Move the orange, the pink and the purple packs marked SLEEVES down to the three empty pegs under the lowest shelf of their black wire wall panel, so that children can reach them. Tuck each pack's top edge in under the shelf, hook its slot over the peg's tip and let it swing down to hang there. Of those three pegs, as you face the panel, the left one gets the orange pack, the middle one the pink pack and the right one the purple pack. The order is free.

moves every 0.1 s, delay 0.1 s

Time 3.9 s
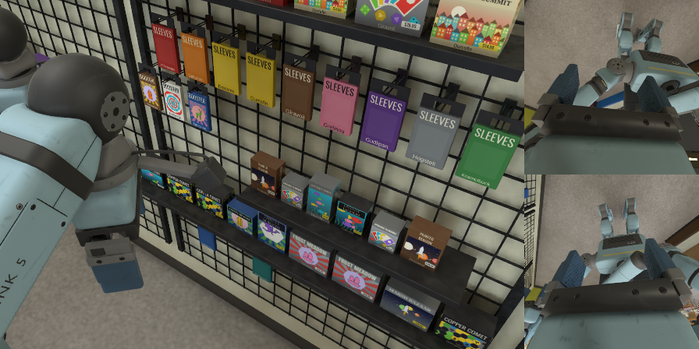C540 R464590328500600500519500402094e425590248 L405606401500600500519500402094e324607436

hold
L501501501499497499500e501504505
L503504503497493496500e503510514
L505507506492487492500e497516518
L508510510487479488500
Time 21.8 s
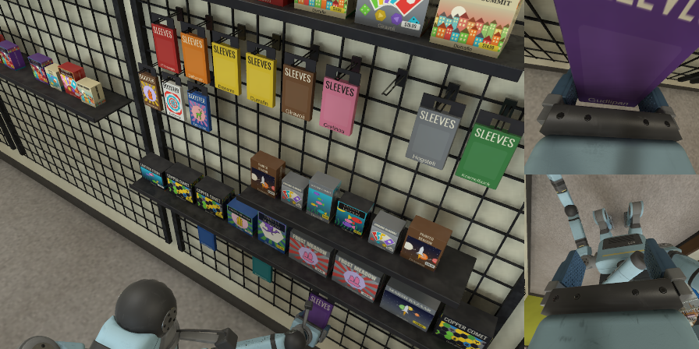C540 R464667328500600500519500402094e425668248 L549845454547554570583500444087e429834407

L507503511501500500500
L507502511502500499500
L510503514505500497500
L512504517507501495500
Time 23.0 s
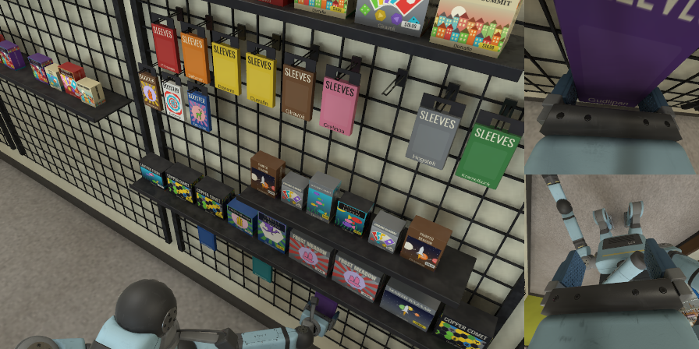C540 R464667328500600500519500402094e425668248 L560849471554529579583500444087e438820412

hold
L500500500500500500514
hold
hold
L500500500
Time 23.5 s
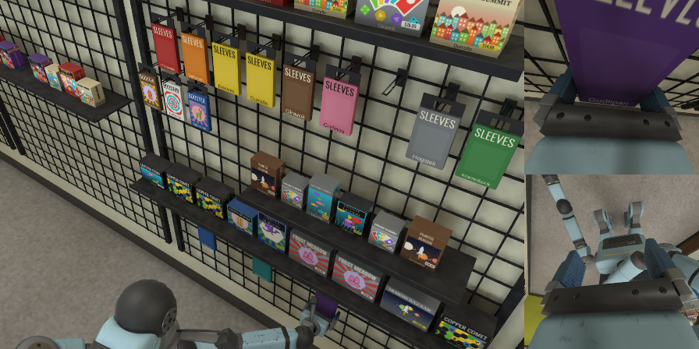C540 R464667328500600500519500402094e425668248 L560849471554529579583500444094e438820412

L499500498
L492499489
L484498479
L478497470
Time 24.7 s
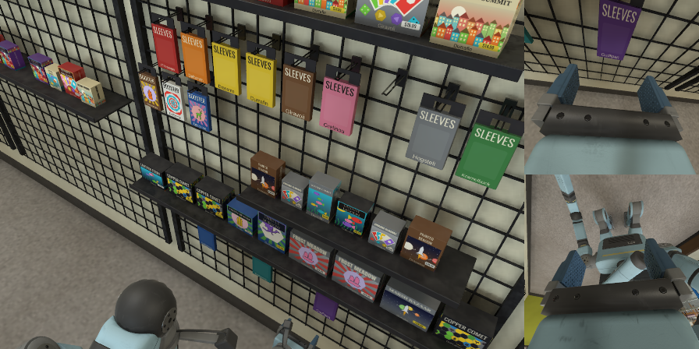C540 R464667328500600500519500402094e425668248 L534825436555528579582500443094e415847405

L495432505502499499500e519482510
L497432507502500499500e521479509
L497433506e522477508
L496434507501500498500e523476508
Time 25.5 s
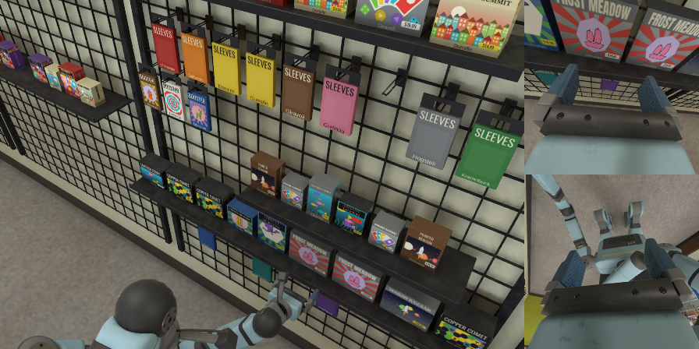C540 R464667328500600500519500402094e425667248 L530766441555522580582500443094e432828412

L498433505501500499500
L497433506502500498500
L496433506
L496434506502500499500
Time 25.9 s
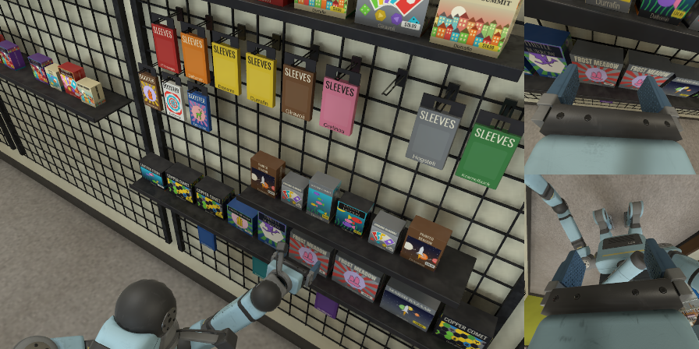C540 R464667328500600500519500402094e425668248 L529736443555519581583500444094e443810414

L496436505502501499500e516454505
L495437505502501499500e514452505
L494438505502500498500e512453502
L495441504e510452501
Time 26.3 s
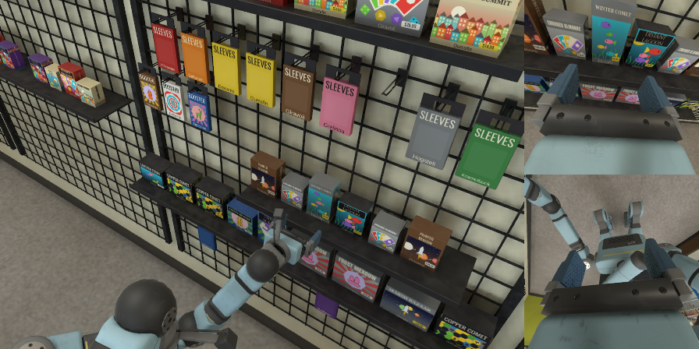C540 R464667328500600500519500402094e425668248 L526704446556516581583500444094e452784416

L497446503501500499500e507456499
L498458503
L500472501501500499500
L501486501
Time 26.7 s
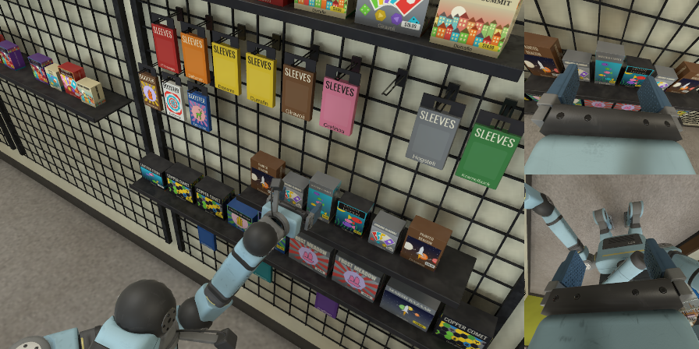C540 R463667328500600500519500402094e425668248 L525686447556515582583500444094e455770415

L501495500
L500499500
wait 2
R500499500
R500496500e500496500 L500497500e500497501
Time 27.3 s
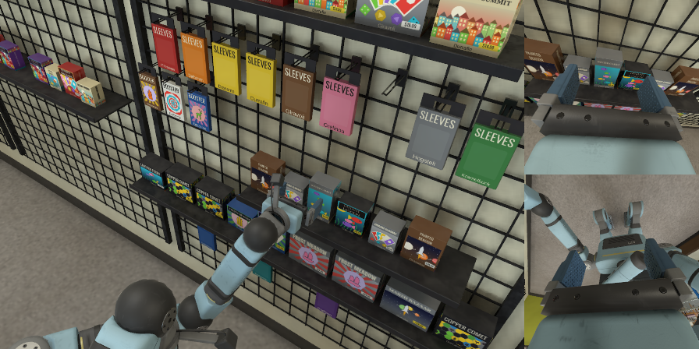C540 R464667328500600500519500402094e425668248 L526684447556514582583500444094e455767415

R500491500e500490500 L500490500e500490500
R500484500e500483500 L500483500e500484500
R499478500e500480501 L500478500e500479500
R500474500e500480503 L500474500e500474499
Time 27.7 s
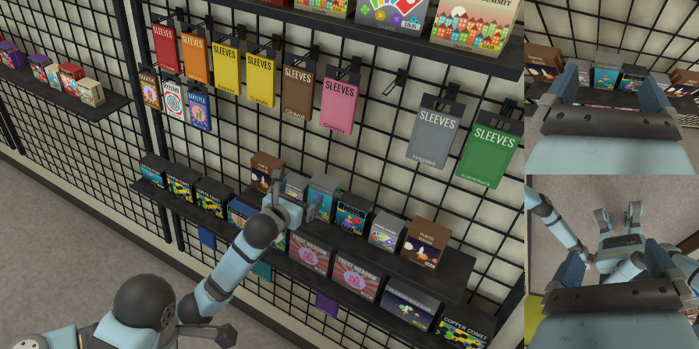C540 R464663328500600500519500402094e425664248 L526680447556514582583500444094e455762415

R500475500e497479504 L500475500e500475499
R500478500e498479501 L500478500e500479500
R500480500e501480499 L500480500e500481500
R501481500e501480499 L500481500e500481500
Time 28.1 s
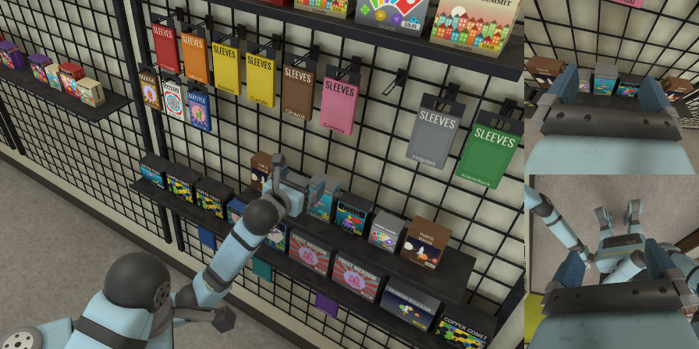C540 R463652328500600500519500402094e425654249 L526669447556514582583500444094e455752415

R500481500e501480499 L500481500e500481500
R499479500e499479500 L500480500e500480500
R500479500e499479500 L500479500e500479500
R500479500e500479500 L500479500e500479500
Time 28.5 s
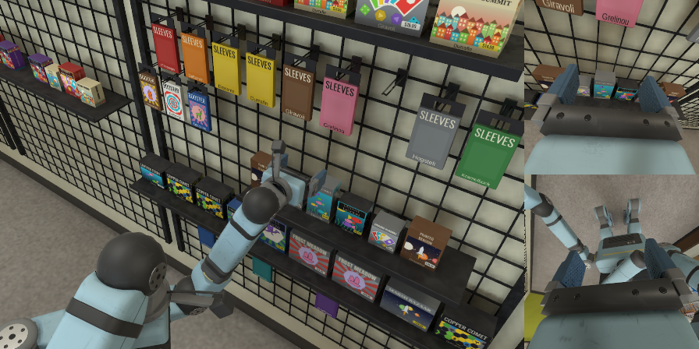C540 R464643328500600500519500402094e425645249 L526660447556514582583500444094e455743415

R500480500e501480499 L500480500e500480500
R500482500e501480498 L500482500e500482501
R500487500e501480495 L500486500e499486501
R500493500e500487496 L500493500
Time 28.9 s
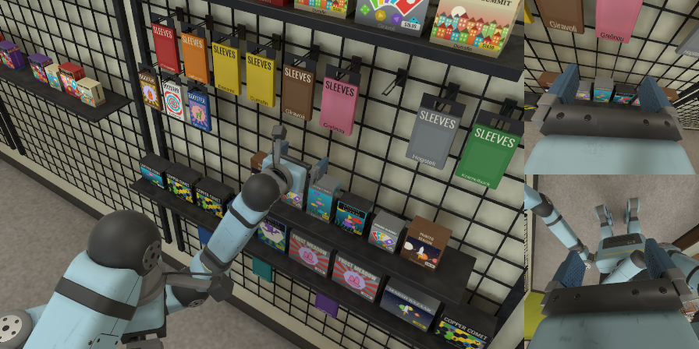C540 R463634328500600500519500402094e425636249 L526651447556514582583500444094e455734415

hold
hold
hold
hold
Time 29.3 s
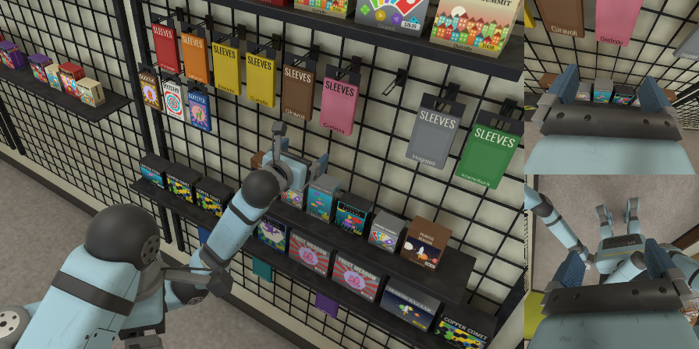C540 R464632328500600500519500402094e425633248 L526649447556514582583500444094e455732415

L501499501
L507500509
L513500519
L518499527
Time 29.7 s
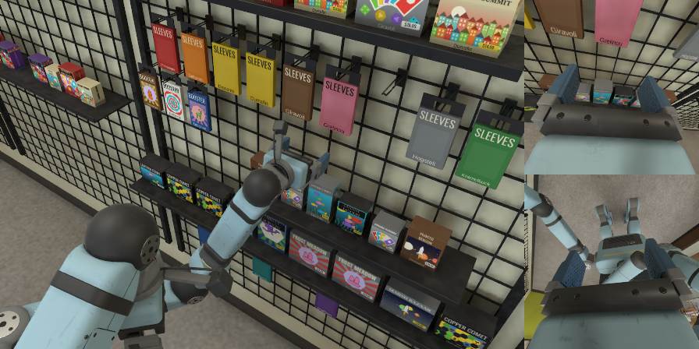C540 R463632328500600500519500402094e425633248 L527649449556514582583500444094e455731415

L520498531
L521498533
L521498533
L520499530
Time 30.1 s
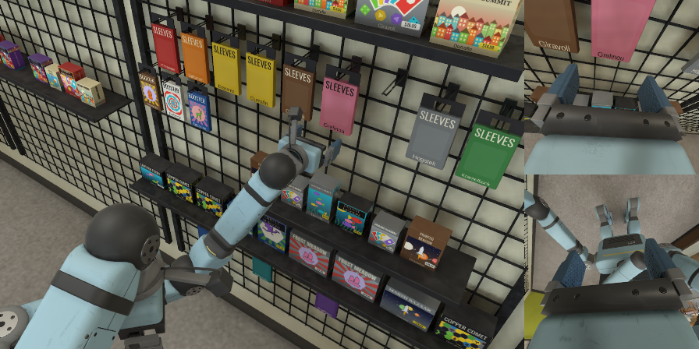C540 R463632328500600500519500402094e425633248 L536649462556514582583500444094e454725418

L518499526501501500500
L515500522
L512501518
L511501516
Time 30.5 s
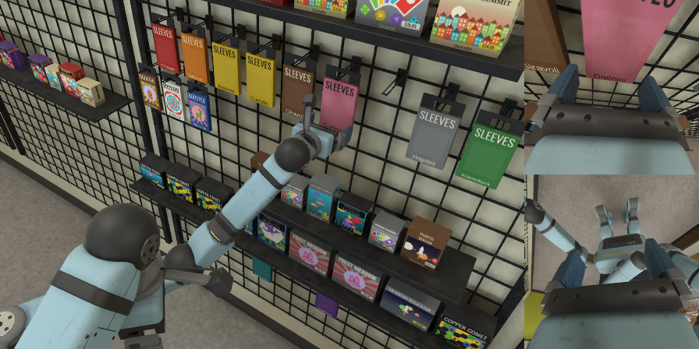C540 R463632328500600500519500402094e425633248 L544649474556514582583500444094e452716419

L511500515
L510501513
L508500510
L505500506
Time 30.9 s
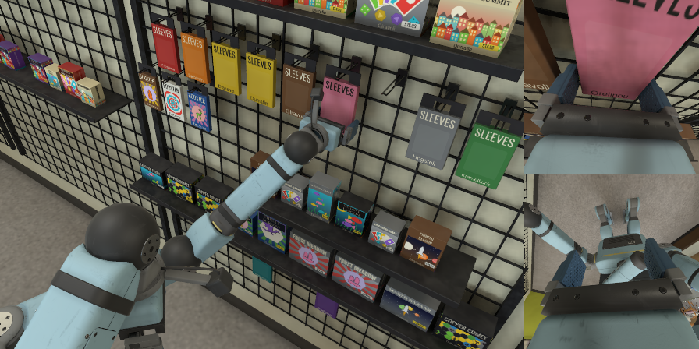C540 R463632328500600500519500402094e425633248 L549649482556514582582500443094e451707419

hold
hold
L500500500500500500486
hold
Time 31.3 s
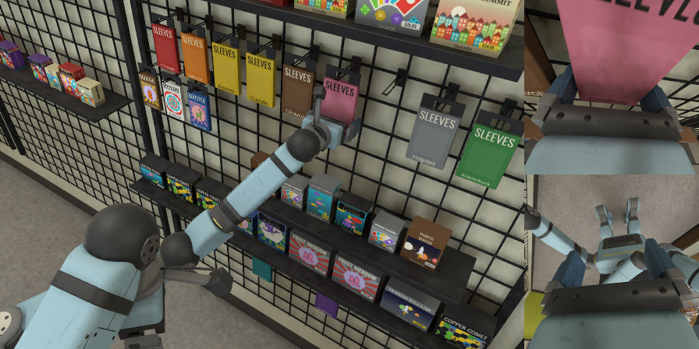C540 R463632328500600500519500402094e425633248 L550649483556514582582500443094e450706419

hold
hold
L500499499
L499494498
L497490496
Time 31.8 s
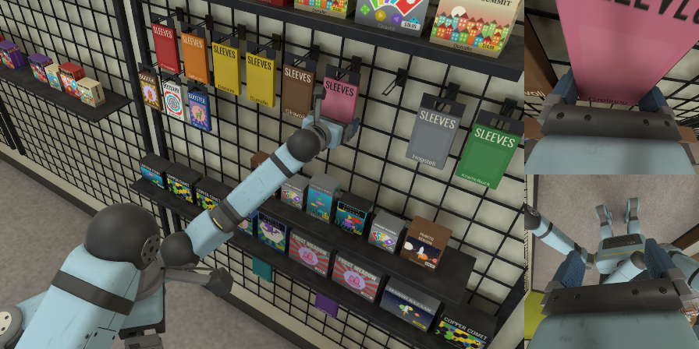C540 R464632328500600500519500402094e425633248 L550649483556514582582500443087e450705419

L494491491
L491496487
L490500483
R501500500 L487501481
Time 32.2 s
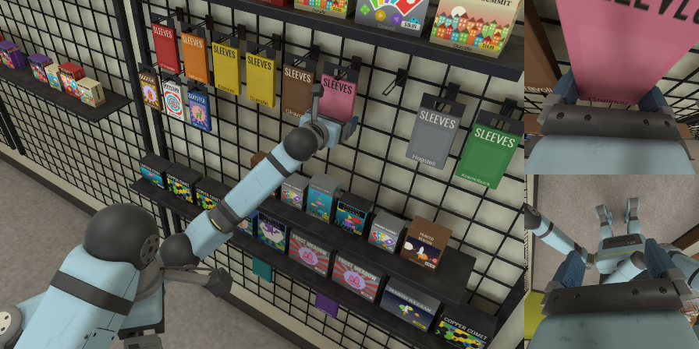C540 R463632328500600500519500402094e425633248 L547646479556514582582500443086e451707418

L484499477
L482498475
L477499470
L475499466
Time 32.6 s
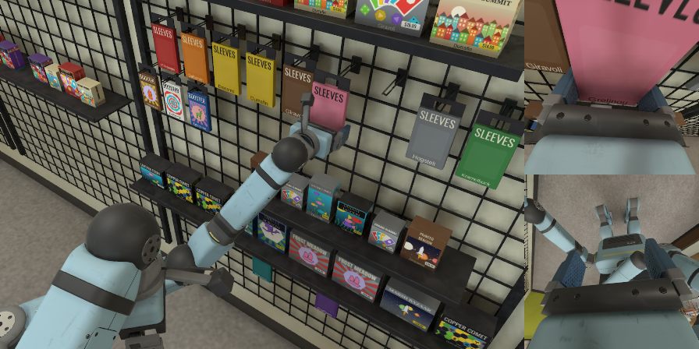C540 R464632328500600500519500402094e425633248 L541646469556513581582500443086e453717418

L480499472
L488500480
L495500490
L499500496
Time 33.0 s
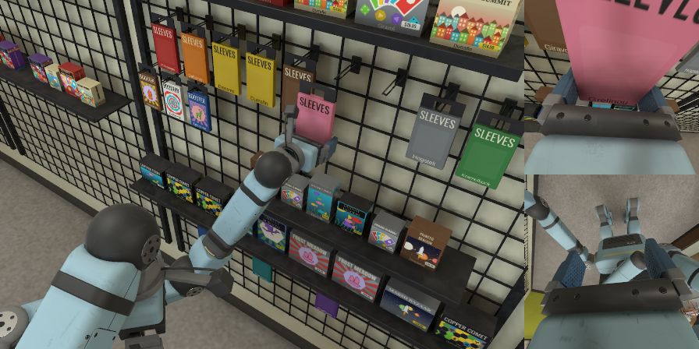C540 R464632328500600500519500402094e425633248 L532646457556513582582500443086e454725416

hold
hold
hold
L495514495
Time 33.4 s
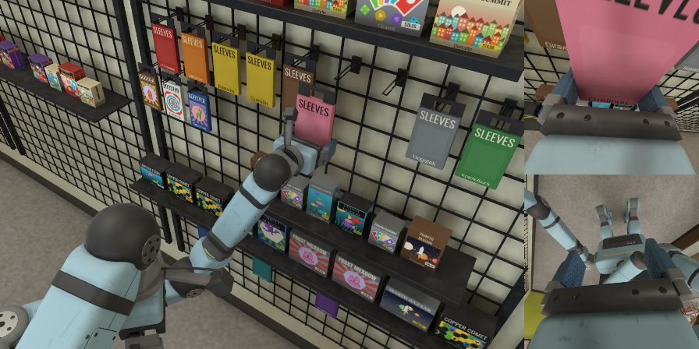C540 R464632328500600500519500402094e425633248 L532646456556514582582500443086e455725416

L489531490499500501500e497535505
L484546485e494550506
L479554482498499501500e492556503
L480559481e489559500
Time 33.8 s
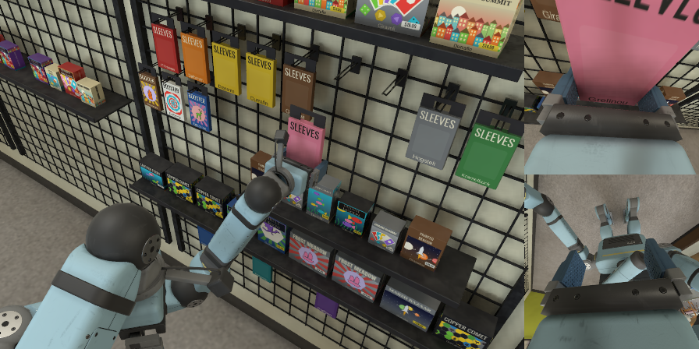C540 R464632328500600500519500402094e425633248 L525664449556515581582500443086e452746417

L482560482498499501500e486557499
L485563487498499502500e482555500
L486566493498500502500
L487567497498500501500
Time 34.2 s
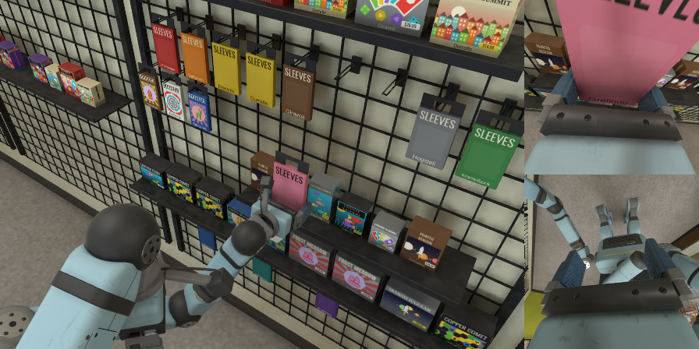C540 R464632328500600500519500402094e425633248 L519688443556518581582500443086e447764417

L489568499497499501500
L492569501497499502500e467548500
L494570504498500502500
L495569506498500502500
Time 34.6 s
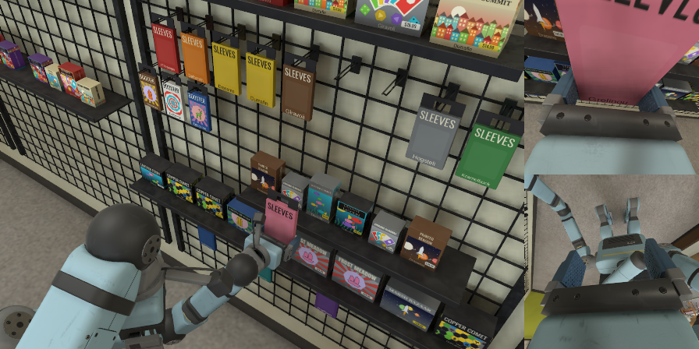C540 R464632328500600500519500402094e425633248 L514722444555522580583500444086e430793417

L495568506498500502500
L494566505498500502500e463534498
L494566505498500502500e462530499
L493566505497500502500e462528497
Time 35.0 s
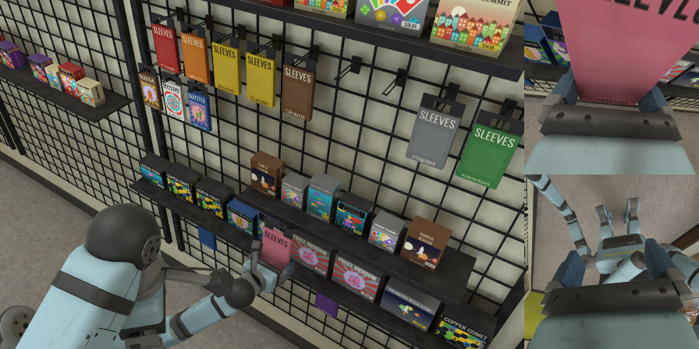C540 R464632328500600500519500402094e425633248 L512748446555525580583500443086e418805416

L492568504e462526495
L494568503498500501500e464523493
L496569502498500502500e467519492
L495567501497500502500e469516492
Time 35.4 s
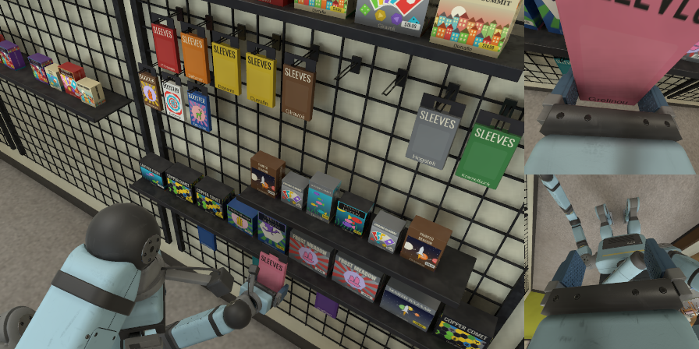C540 R464632328500600500519500402094e425633248 L509779448554529579583500444086e401817413

L493565501497500502500e472514493
L494564503e475512494
L497564505498500501500e480509494
L497563505497500502500e484507494
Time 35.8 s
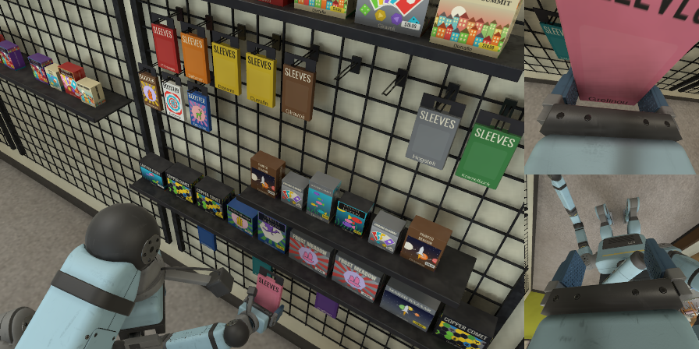C540 R464632328500600500519500402094e425633248 L507808449553533578583500444086e388823410

L496561505497500502500e486506495
L497555509497500502500e492503498
L501545514496500503500e500499502
L509534521493500505500
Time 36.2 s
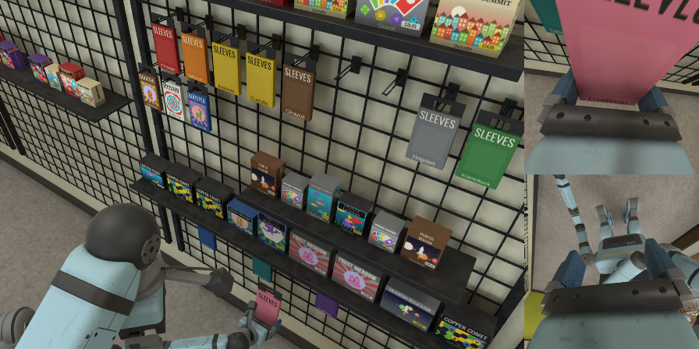C540 R464632328500600500519500402094e425633248 L506836453552540576583500444086e383825409

L516524527491500506500
L519513528492500506500
L519506525493500505500
L517501523495501503500
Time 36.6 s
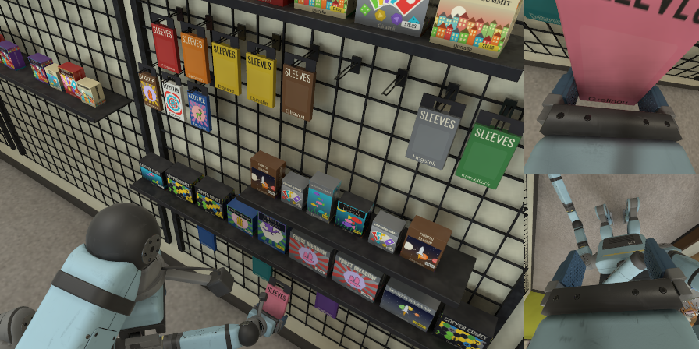C540 R464632328500600500519500402094e425633248 L513844464548551571583500444086e391822412

L513500520
L510500516499500500500
L509501513
L509503512
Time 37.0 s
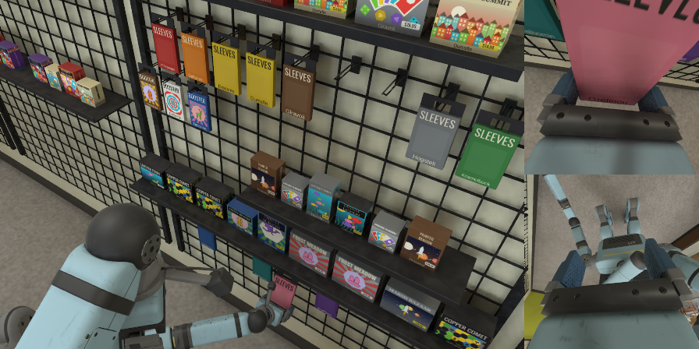C540 R464632328500600500519500402094e425633248 L519844473547555569583500444086e400816416

L509503511501500500500
L507503510
L507502511502500499500
L509502514505500496500
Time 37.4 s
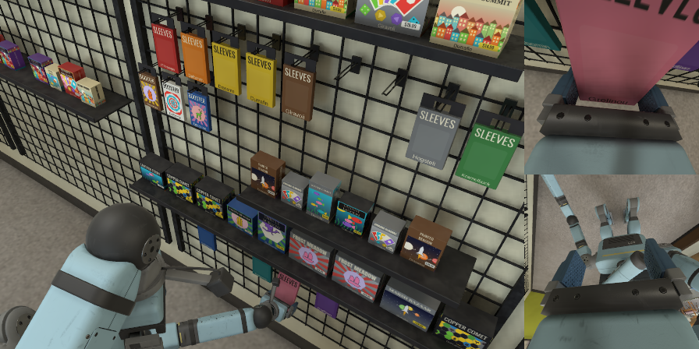C540 R464632328500600500519500402094e425633248 L522846477547554570583500444086e404813417

L512503518507500494500
L512504519509500494500
L511504517510500493500
L510503513510501493500
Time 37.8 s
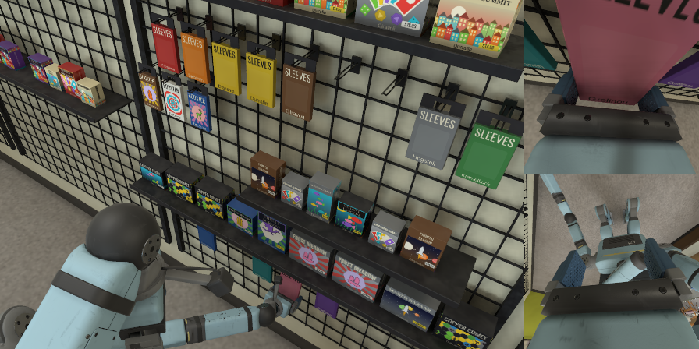C540 R464632328500600500519500402094e425633248 L527847485551541576583500444086e410809418

L508502510508500495500
L504502507505500497500
L502501502
hold
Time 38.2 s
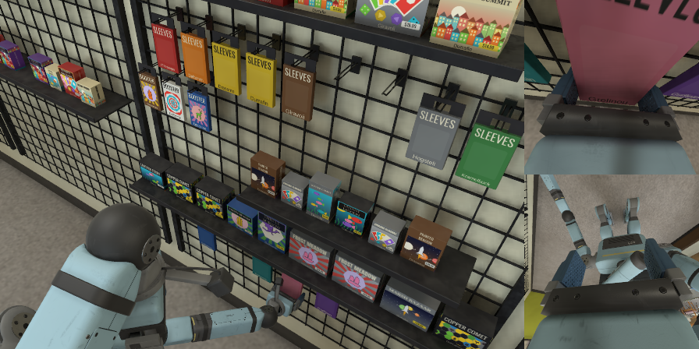C540 R464632328500600500519500402094e425633248 L530849489554530579583500444086e415804419

hold
hold
L500500500500500499514
hold
hold
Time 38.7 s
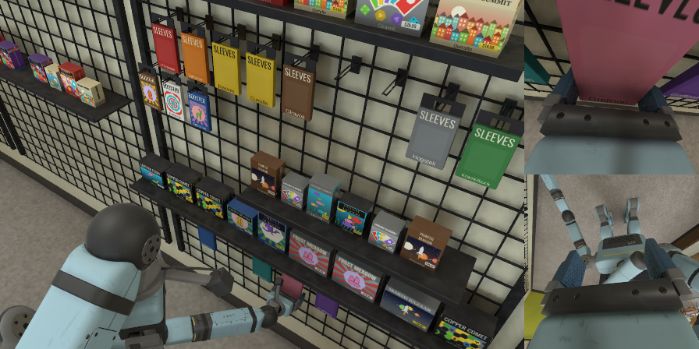C540 R464632328500600500519500402094e425633248 L530849489554530579583499444088e416804419

hold
L496500494
L489499484
L481495475
